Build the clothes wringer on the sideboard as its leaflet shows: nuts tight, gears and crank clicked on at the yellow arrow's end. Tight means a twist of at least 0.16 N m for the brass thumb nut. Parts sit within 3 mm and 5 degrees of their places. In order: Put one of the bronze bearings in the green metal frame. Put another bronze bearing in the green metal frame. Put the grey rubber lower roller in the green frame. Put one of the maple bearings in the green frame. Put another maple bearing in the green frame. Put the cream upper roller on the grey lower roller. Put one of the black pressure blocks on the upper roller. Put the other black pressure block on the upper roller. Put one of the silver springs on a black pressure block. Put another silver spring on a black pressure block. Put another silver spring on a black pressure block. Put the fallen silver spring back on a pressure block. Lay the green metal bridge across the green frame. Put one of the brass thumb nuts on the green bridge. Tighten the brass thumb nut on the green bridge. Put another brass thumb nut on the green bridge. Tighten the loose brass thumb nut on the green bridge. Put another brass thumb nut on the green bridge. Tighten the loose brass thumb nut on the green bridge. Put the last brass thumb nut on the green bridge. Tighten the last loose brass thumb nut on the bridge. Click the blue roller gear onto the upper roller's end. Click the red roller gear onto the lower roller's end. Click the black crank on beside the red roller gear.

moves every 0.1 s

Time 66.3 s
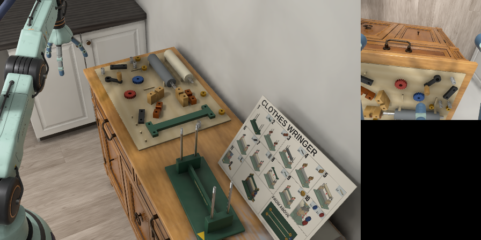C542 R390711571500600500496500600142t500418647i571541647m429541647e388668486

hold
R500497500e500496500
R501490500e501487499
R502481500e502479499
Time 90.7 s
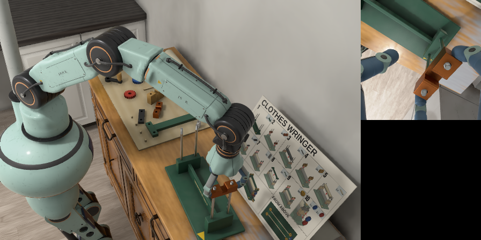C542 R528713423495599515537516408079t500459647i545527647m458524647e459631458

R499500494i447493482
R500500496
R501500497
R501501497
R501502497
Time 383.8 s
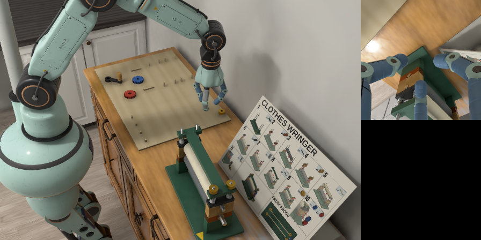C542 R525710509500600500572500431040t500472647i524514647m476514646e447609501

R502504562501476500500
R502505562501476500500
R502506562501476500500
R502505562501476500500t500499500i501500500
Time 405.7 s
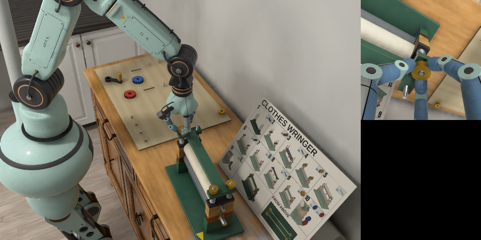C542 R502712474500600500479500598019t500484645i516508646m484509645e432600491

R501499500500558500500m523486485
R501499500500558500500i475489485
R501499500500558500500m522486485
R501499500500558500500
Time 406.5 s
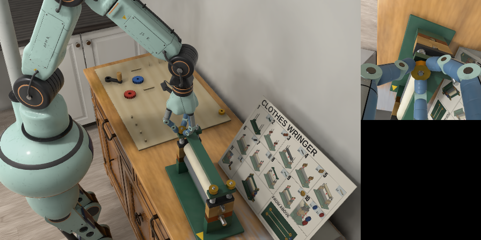C542 R502712475499600500600501504019t500483645i515507645m484509645e433600491

R501499499500557500500
R501499499500558500500
R500499499499558499500t500518490i476491485m522486485
R500499499499558499500
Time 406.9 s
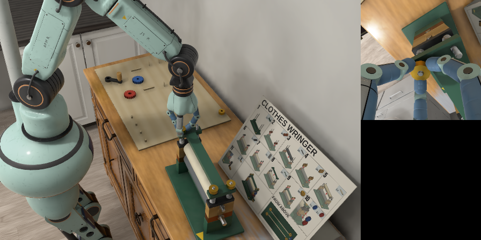C542 R502712475500600500568500427019t500483645i515507645m484508645e433600491

R500499499500558500500
R500499499500557500500
R499499499500558500500
R499499499500557499500
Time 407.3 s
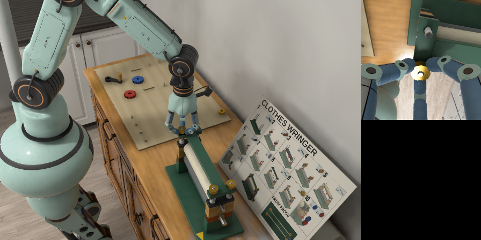C542 R503712475499600500487500401019t500483645i515508645m484508645e433600491

R499499499499557500500
R499499499499558500500
R499499500500558500500
R499499500500557500500
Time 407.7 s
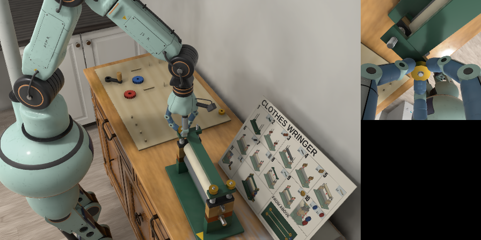C542 R503712474500600500416500446019t500484645i515508645m484508645e433600491

R500499500500554500500t500513493i482492490m518490489
R500499500499535500500t500505498i494497497m507496497
R500499501499511500500t500499500i501500500m499500500
R500499501500480500500t500497500i503501500m498501500
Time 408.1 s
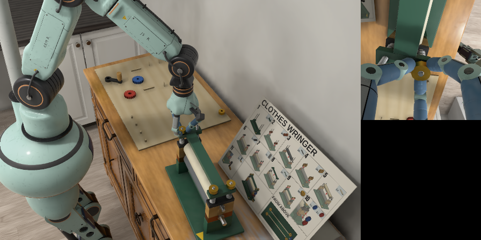C542 R502712474500600499400500494021t500483646i516509646m483509646e433600491

R500499500501454500500t500495500i503502500m496502500
R500500500500443500500
R500500500500442500500
R499500500500442501500t500498500i502501500
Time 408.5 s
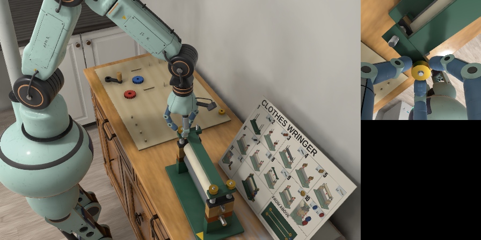C542 R503712475500600500433500426029t500478646i519510646m479511646e433600491

R500500500500442500500t500498500i502502500m500501500
R500501500501441500500t500498501i503502501m499501501
R500500500500441501500t500498501m499501501
R500500500500442500500m499501501
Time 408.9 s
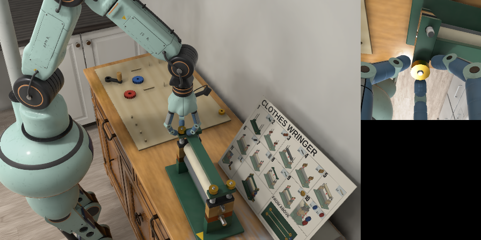C542 R502712475500600499514499401033t500476646i521512646m478512646e433600491

R500500500500441500500
R500500499500442500500
R500500499500441501500
R500500500500441501500
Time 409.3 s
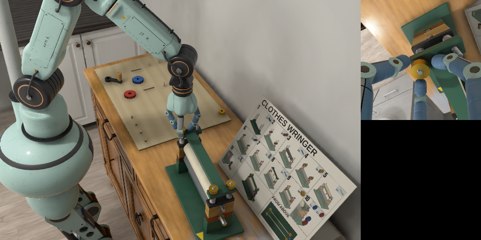C542 R502712474500600499586500449034t500475647i522513647m478512647e433600491

R500500500500441501500
R500500500501442500500
R500500500501442500500
R500500500500441500500
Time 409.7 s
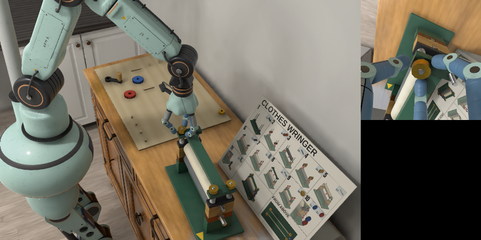C542 R502712475500600500594500533034t500475647i522513647m478512647e433600490

R500500500500441500500
R500500500500440501500
R500500500500441501500
R500500500500442500500
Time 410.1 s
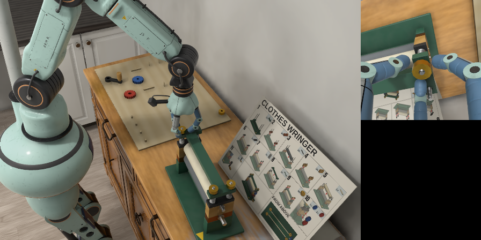C542 R502712474499600500533500595034t500475647i522513647m478512647e433600490

R500500500500442500500
R500500500500441500500
R500500500500441500500
R500500500500441500500
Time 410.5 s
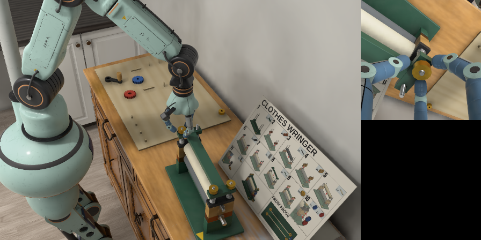C542 R502712474500600500448500585034t500475647i522513647m478512647e433600491

R500500500500446500500t500506500i495497500m506497500
R500500501500468500500t500504500i497498499m503499499
R500500501500491500500t500509497i489493495m512494495
R500500500500503500500t500505500i496497500m505497500
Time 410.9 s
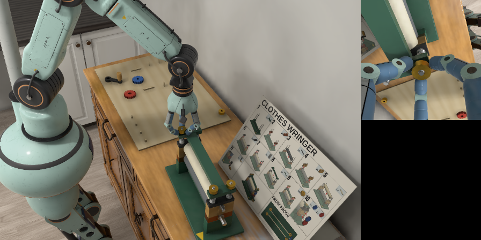C542 R502712475500600499413500550024t500480646i517510646m483510646e433600491

R500500499500505500500i500500501m502499501
Rt500505498i493497497m506496497
R500500500t500513493i483491490m517490489
Rt500516490i479488486m521487485
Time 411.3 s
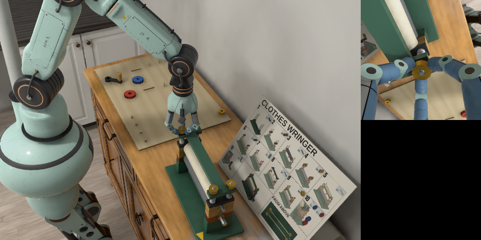C542 R502712474500600499415500553020t500483646i516509645m484509646e433600491

Rt500512494i484491491m516490490
R500499500500504500500
R500499500500524500500i484492491
R500499500500546500500i483492491m516491490
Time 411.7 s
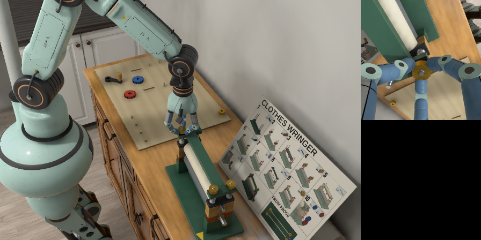C542 R502712475500600500425500566019t500483645i516508645m485509645e433600491

R500499500500556500500t500513493i481492489m517489489
R500499500500557500500t500515492i479491488m519487487
R500499500499557499500t500517490i476490485m521486485
R500499500499558500500m522485485
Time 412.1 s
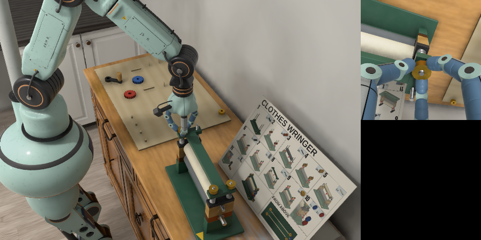C542 R502712474500600499500501600019t500483645i516507645m486510645e433600491

R500499500500558500500t500517491i475491485
R501498500500558499500
R501498500500558499500
R501499500500557500500
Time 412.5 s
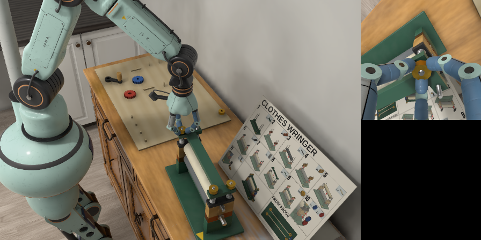C542 R502712475500600499577501564019t500483645i516507645m486510645e433600491

R501499500500557500500
R501499500500558499500
R501499500500557499500
R501499499500557500500i475493486m521485485
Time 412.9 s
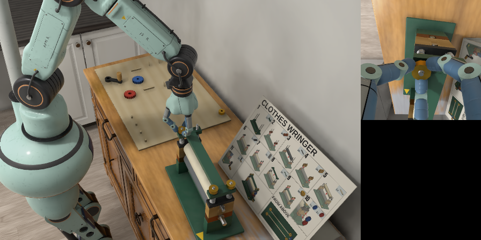C542 R502713475500600500599500483019t500483645i516507645m485509645e433600491

R501499499500557500500
R501499499499557500500
R501499499499558500500
R501500499500558499500
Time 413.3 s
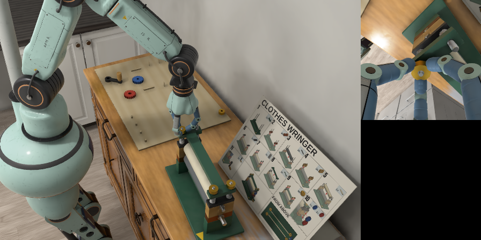C542 R502713475499600500551500414019t500483645i515508645m485509645e433601491

R501500499500558499500
R500499499500558500500
R500499499499558500500m523486484
R499499499499558500500
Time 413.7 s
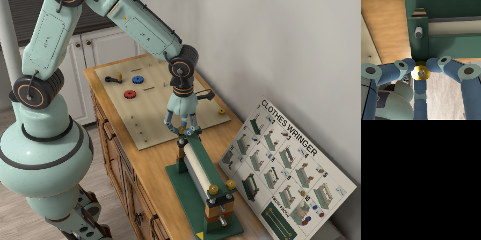C542 R503713475499600500467500406019t500483645i514508645m484508645e433601491

R499499499500558499500
R499499499500558499500
R499499500500558500500
R500499500500554500500t500513494i483493491m519489489
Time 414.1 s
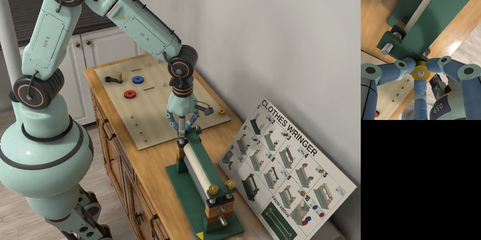C542 R503713474500600500407500464019t500483645i514508645m484508645e433600491

R500499500499536500500t500504498i493498497m507496497
R500499501499512500500t500499500i501500500m499500500
R500499501500480500500t500497500i502502500m497501500
R500500500500454501500t500496500i503502500m496501500
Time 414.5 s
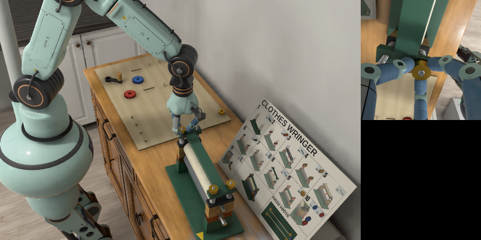C542 R503712475500600499402500482023t500481646i517510646m482509646e433600491

R500500500500443501500
R500500500501442500500m499501500
R500500499501442500500t500498500i502501500m499501500
R500500499500441500500t500498501i502501501m499502501
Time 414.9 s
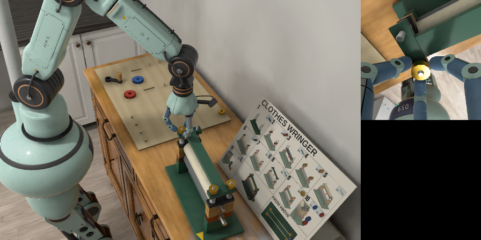C542 R503712475500600500451500413029t500478646i519511645m480510646e433600491

R500500500500442500500t500497501i503502501
R500500500500441500500
R500500500500441501500m499501500
R500500500500441501500
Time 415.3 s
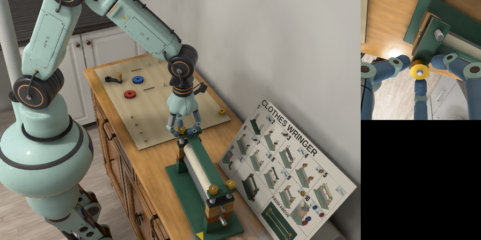C542 R503712475500600499536500407033t500475646i521512646m479512647e433600491

R500500500500441500500
R500500500501441500500
R500500500500441501500
R500500500500441501500
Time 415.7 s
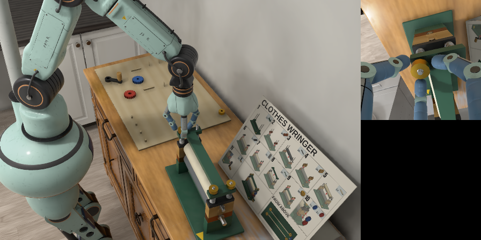C542 R502712475500600499595500469034t500475646i521512646m478512646e433600491

R500500500500442500500
R500500500500442500500
R500500500500441500500
R500500500500441501500
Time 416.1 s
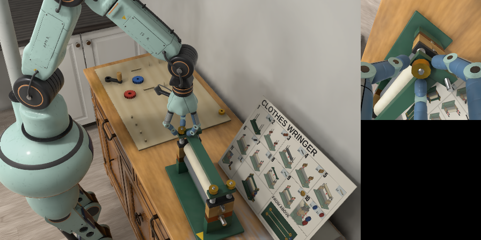C542 R502712475500600499584500554034t500475646i521512646m478512646e433600491

R499500500500442501500
R500501500500442500500
R500500500500441500500
R500500500500442501500
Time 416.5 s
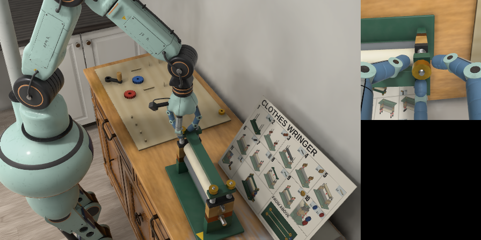C542 R502713475500600499512501599034t500475646i521512646m478512646e433600491

R500500500500441501500
R500500500500441500500
R500500500500441500500
R500500500500445500500t500506500i496497500m505497500
